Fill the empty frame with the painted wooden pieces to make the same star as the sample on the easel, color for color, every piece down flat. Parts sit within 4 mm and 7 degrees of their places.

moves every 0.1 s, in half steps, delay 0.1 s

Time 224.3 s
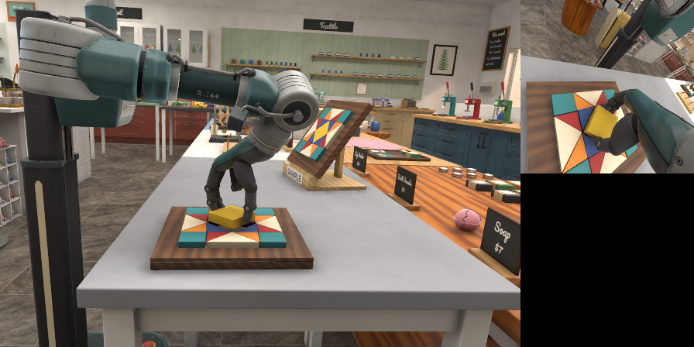C512 R491553403500600500423501563053t514512624i523580625m506581625r490543555l478541551e434494377

R497508500502502501500
R499512502
R498508503500500500500
R498502503
hold
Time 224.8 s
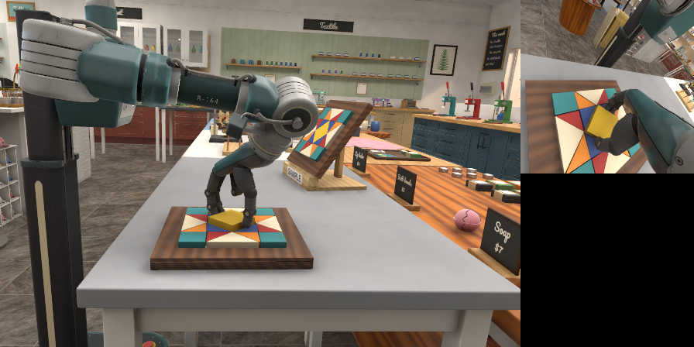C512 R491555403500600500423500564053t514512624i523580625m506581625r490543555l478541551e434494377

hold
Rt501509499i500495499m500496499
Rt500499500i500499500m500499500
Ri500501500m500501500
Rt500499500i500502500m500502500
Rt500499500i500503500m500503500
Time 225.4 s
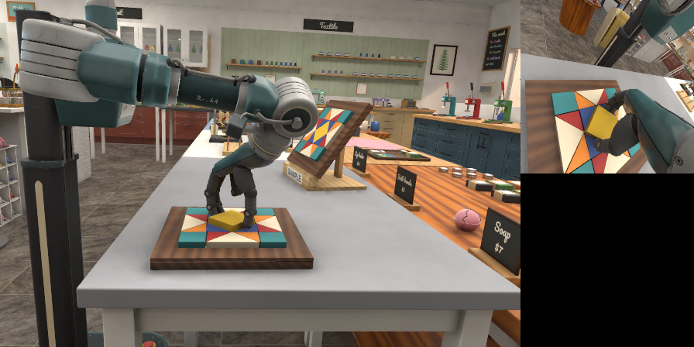C512 R491555403500600500423500564057t514510624i524581625m506581625r490543555l478541551e434494377

Rt500498500i500503500m500504500
Rt500492500i500508500m500511500r500498504l500500502
Rt501488500i500513500m500517500r500499503l500499503
Rm500515500r500498507l501498506
Ri500506500m500511499r500499504
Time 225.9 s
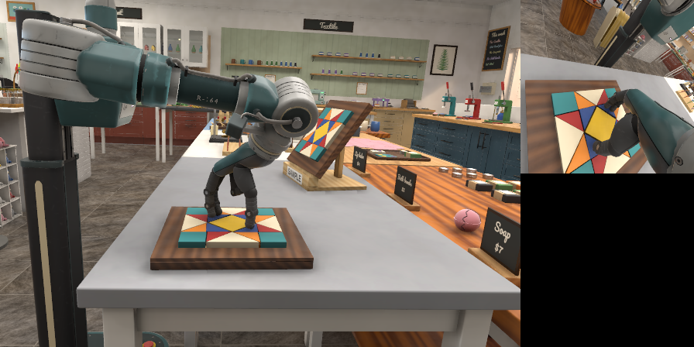C512 R491555403500600500423500564079t515500624i524593625m506595625r490542559l478541553e434494377

Rm500504499l500500503
Rm500497500r500500502l500500502
R492488504m500495501
R484468509r500500502l500500502
R465452522m500498500r500500502
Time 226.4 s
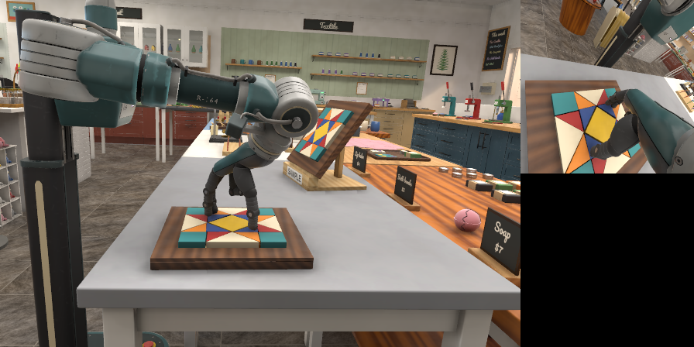C512 R490553403500600500423500564085t515497624i524596625m506598625r490541564l478539558e433494377

R439452538m500499500l501500501
R420456549r500500502
R412456553
R425446548
R452430535
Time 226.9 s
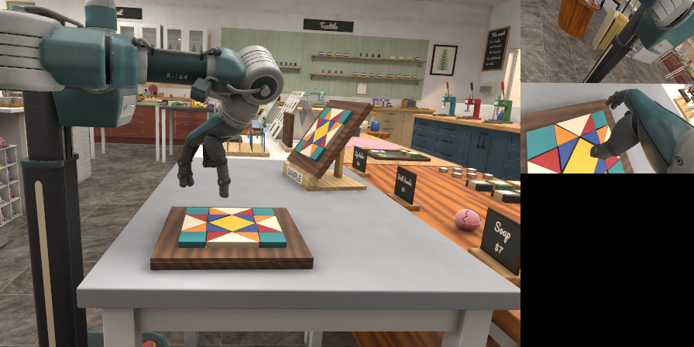C512 R471540415501600500423501564084t515497624i524596625m506596625r490541566l479539559e419491373

R483430515
R509446497
R518468491
R512486494
hold
